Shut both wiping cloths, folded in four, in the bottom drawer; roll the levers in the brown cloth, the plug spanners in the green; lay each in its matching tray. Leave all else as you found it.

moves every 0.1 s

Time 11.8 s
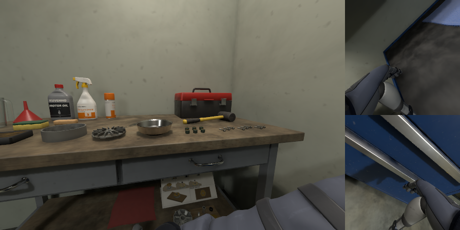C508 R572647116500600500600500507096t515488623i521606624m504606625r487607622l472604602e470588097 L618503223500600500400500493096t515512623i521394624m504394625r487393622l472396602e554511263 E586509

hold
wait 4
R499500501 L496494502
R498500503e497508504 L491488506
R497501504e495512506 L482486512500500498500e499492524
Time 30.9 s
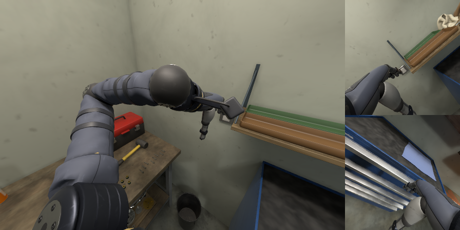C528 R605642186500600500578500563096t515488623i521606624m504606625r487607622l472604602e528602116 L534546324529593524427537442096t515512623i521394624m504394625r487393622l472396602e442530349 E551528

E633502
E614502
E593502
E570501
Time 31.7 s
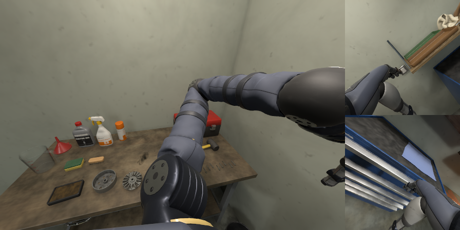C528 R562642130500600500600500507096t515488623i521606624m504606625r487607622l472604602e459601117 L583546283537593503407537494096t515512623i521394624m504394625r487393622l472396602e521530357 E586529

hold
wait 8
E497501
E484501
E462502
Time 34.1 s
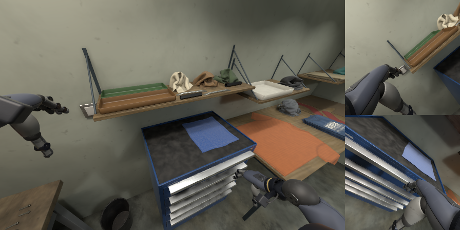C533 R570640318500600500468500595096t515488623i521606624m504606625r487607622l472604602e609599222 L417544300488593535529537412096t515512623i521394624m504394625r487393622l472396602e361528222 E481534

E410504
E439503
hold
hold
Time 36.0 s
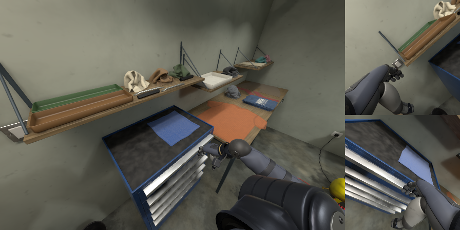C534 R538632341500600500444500583071t515504624i521590626m504590625r488591622l472595607e607599263 L398556278486597520554524419071t515496624i521410626m504409625r488409622l472405607e366532187 E466534

R479477523t500512500i500489500m500488500r500488500l501490502 L490544504489499493500t500488500i500511500m500512500r500512500l500510502e496512503
R474479521t500509500i500496500m500498500r500494500l500492501 L493545503491499494500t500491500i500504500m500502500r500506500l500508501e496512502
R470483516t500502500i500498500m500498500 L496545501493500495500t500498500i500502500m500502500e496514501
R467485509t500506500i500496500m500497500r500499500l500497500 L497545500495500496500t500494500i500504500m500503500r500502500l500503500e496516500
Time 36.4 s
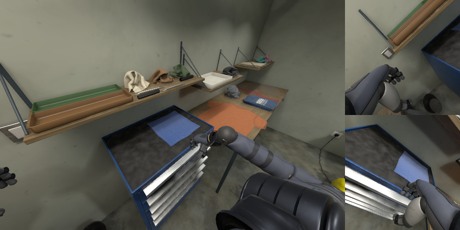C534 R526624349500600500444500583055t515513624i521582626m504584625r488582622l473585609e606596284 L395576278495600507556509418055t515487624i521418626m504416625r488418622l473415609e364538188 E466534

R464486503t501518498i500489499m500492499l500498500 L497544499497500498500t501482498i500511499m500508499e497515499
R462489499t500503500i500498500m500499500 L498544499498500498500t500497500i500502500m500501500r500501500
R462491497t500494500i500503500m500501500 L498545499498500498500t500506500i500497500m500499500
R463492495 L498546500498500499500
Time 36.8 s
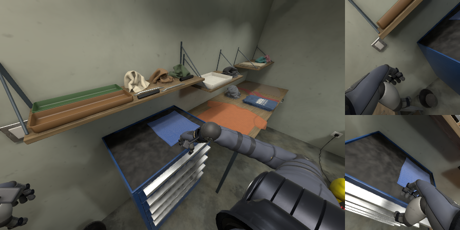C534 R510619349501600500444500583048t515517624i521579625m504581625r488581622l473583609e601589304 L394596278498600503556504417048t515483624i521421625m504419625r488419622l472417609e363545189 E466534

R463494494 L498545500498500499500
R465496493 L499542499498500499500
R468497493 L499538498499500498500e500511504
R475497493 L499530498499500499500
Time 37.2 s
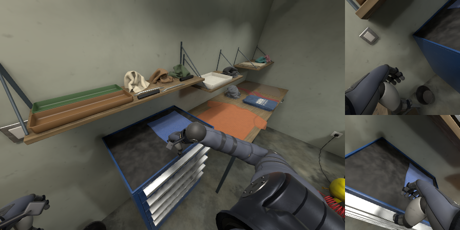C534 R497618347500600500444500583052t515513624i521580625m504581625r488581622l473583609e587597315 L394612278499600501556501417052t515487624i521420625m504419625r488419622l472417609e362551190 E466534

R482498494 L499522499
R490499496 L500512500
hold
hold
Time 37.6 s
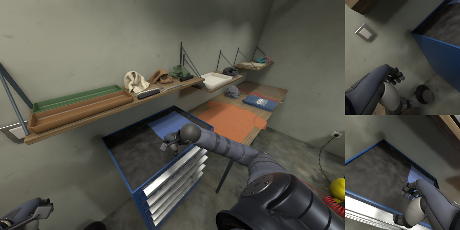C534 R492618345500600500444500583052t515513624i521580625m504581625r488581622l473583609e581601317 L394619278499600500556500417052t515487624i521420625m504419625r488419622l472417609e362554191 E466534

hold
hold
L499500500500500499500
Le500508497
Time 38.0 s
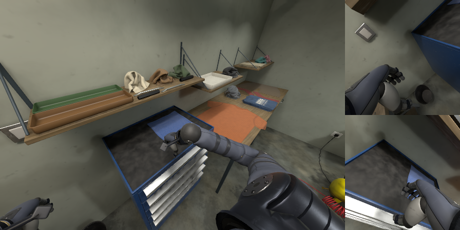C534 R492618345500600500444500583052t515513624i521580625m504581625r488581622l473583609e581600317 L393618278500600500556500417052t515487624i521420625m504419625r488419622l472417609e362554191 E466534

Re499503501 L500500500e501518496
Le502523496
Le502522495
Le502521495
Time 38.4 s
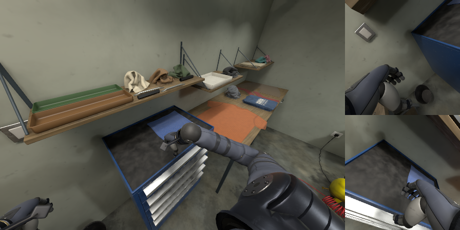C534 R492617345500600500444500583052t515513624i521580625m504581625r488581622l473583609e580600317 L393618278500600500556500417052t515487624i521420625m504419625r488419622l472417609e363562189 E466534

Le503521497
R500500500 Le504522498
Le504522497
Le505522498
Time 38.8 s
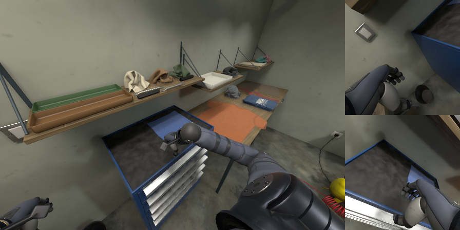C534 R492617345500600500444500583052t515513624i521580625m504581625r488581622l473583609e580601317 L393618278500600500556500417052t515487624i521420625m504419625r488419622l472417609e364571188 E466534

Le506523499
Le507524499
Le508525500
Le510527501
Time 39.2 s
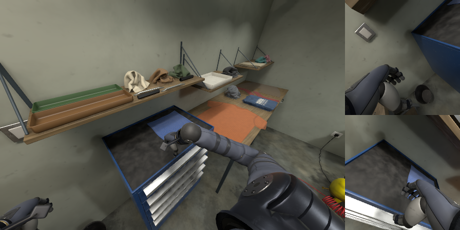C534 R492617345500600500444500583052t515513624i521580625m504581625r488581622l473583609e580600317 L393618278500600500556500417052t515487624i521420625m504419625r488419622l472417609e367581187 E466534

Le511529501
Le513530502
Le516532504
Le518533505
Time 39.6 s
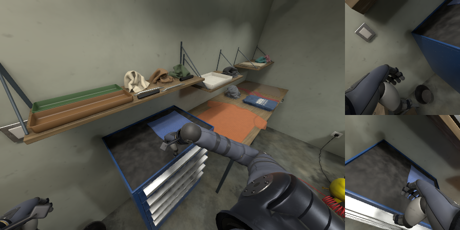C534 R492617345500600500444500583052t515513624i521580625m504581625r488581622l473583609e580601317 L393618278501600500556500417052t515487624i521420625m504419625r488419622l472417609e372594188 E466534

Le520534507
Le522533509
Le516522506
hold
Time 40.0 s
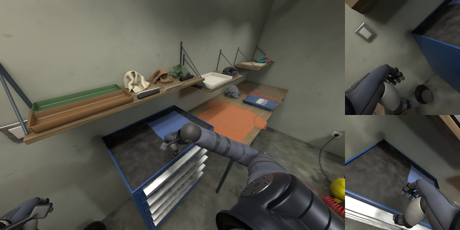C534 R492617345500600500444500583052t515513624i521580625m504581625r488581622l473583609e580601317 L393618278501600500556500417052t515487624i521420625m504419625r488419622l472417609e380607190 E466534

hold
hold
B500500498
B500500493
B500500485
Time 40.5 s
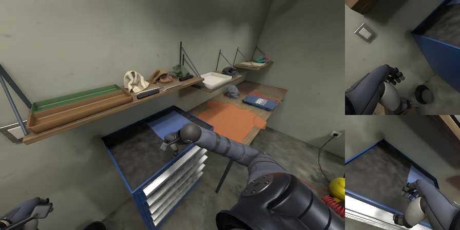C534 R492618345500600500444500583052t515513624i521580625m504581625r488581622l473583609e581601317 L393618278500600500556500417052t515487624i521420625m504419625r488419622l472417609e381607191 E466534

B500500476
R501500500 B500500469
B500500462
R501500500 B500500455
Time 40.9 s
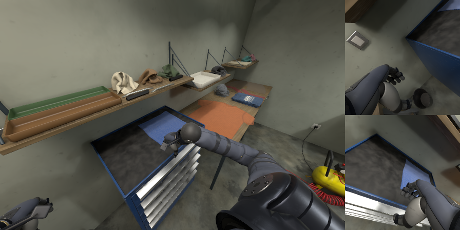C534 R492618345500600500444500583052t515513624i521580625m504581625r488581622l473583609e581601317 L393618278500600500556500417052t515487624i521420625m504419625r488419622l472417609e381607190 E466534

R501500500 L501500501 B500500449
B500500443
R501500500 B500500438
B500500432
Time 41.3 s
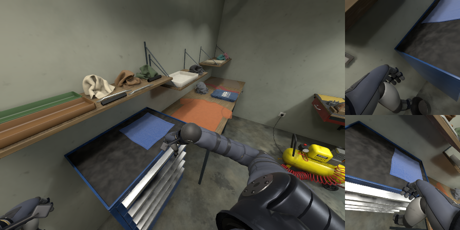C534 R493618345500600500444500583052t515513624i521580625m504581625r488581622l473583609e581600317 L394618278500600500556500417052t515487624i521420625m504419625r488419622l472417609e381607191 E466534

R501500500 B500500428
B500500424
B500500422
B500500419
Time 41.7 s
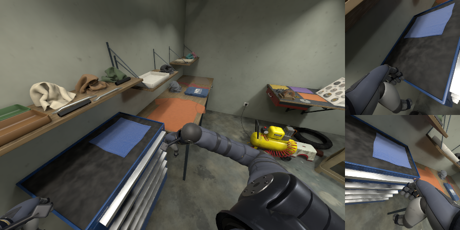C534 R493618345500600500444500583052t515513624i521580625m504581625r488581622l473583609e581600317 L394618278500600500556500417052t515487624i521420625m504419625r488419622l472417609e381607191 E466534

B500500417
B500500415
B500500415
B500500416
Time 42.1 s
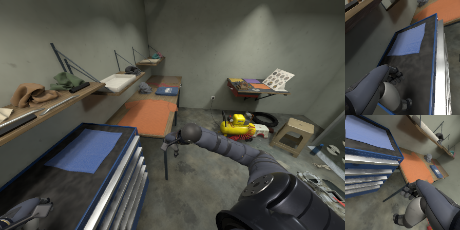C534 R493618345500600500444500583052t515513624i521580625m504581625r488581622l473583609e581600317 L394618278500600500556500417052t515487624i521420625m504419625r488419622l472417609e381607191 E466534

B500500417
B500500418
B500500420
B500500424
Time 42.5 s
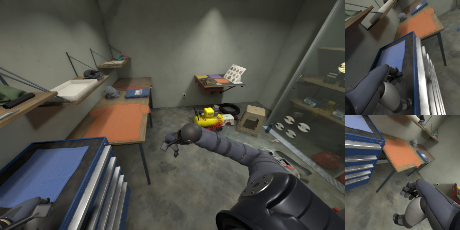C534 R493618345500600500444500583052t515513624i521580625m504581625r488581622l473583609e581600317 L394618278500600500556500417052t515487624i521420625m504419625r488419622l472417609e381607191 E466534

B500500428
B500500433
B500500438
B500500443
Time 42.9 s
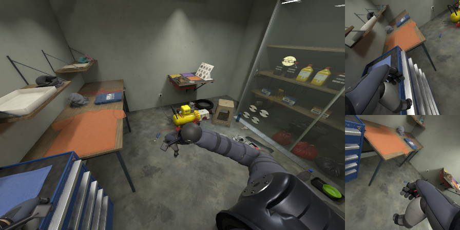C534 R493618345500600500444500583052t515513624i521580625m504581625r488581622l473583609e581600317 L394618278500600500556500417052t515487624i521420625m504419625r488419622l472417609e381607191 E466534

B500500449
B500500455
B500500462
B500500469
